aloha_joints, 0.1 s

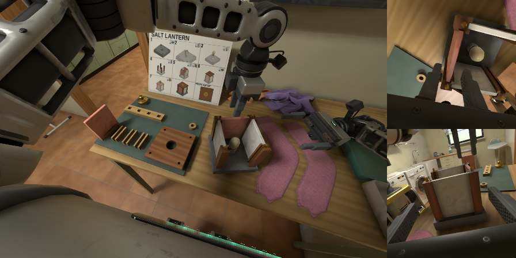R joints 57 50 -75 55 -16 101 -111, 437 -236 142, -28 96 -1, 96 28 0, 110. L joints 107 6 -104 82 109 -81 0, 437 -36 190, 0 0 -100, -95 -30 0, 32. Torso joints 464. Base. Head 14 52. Camera 113 18 470, 60 15 -79, 24 -97 0
[1.865, 0.099, -1.813, 1.439, 1.894, -1.406, 0.009, 0.29, 1.000, 0.865, -1.315, 0.953, -0.275, 1.767, -1.941, 1.00, 0.464, 0.000, 0.000, 0.000, 0.245, 0.906]

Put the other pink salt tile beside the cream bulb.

[1.911, 0.223, -1.851, 1.573, 1.910, -1.377, 0.097, 0.29, 1.001, 0.866, -1.315, 0.955, -0.275, 1.765, -1.939, 1.00, 0.463, 0.000, 0.000, 0.000, 0.245, 0.906]
